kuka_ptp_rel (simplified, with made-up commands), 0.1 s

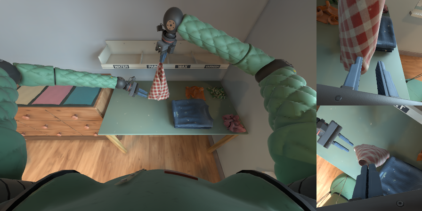R joints 78 34 -68 111 78 -94 27, 748 -21 1282, 19 20 -96, 72 -69 0, 1. L joints 88 47 -121 100 -16 33 77, 725 104 1006, -8 -86 -50, -100 9 0, 26. Torso joints 869. Base. Head 0 52. Camera 142 2 1621, 61 0 -79, 0 -100 0

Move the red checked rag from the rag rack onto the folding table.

R: GRIP(0.6)
L: PTP_REL {A1 -0.06, A2 0.55, A3 0.02, A4 1.01, A5 -0.07, A6 -1.57, A7 -0.01}
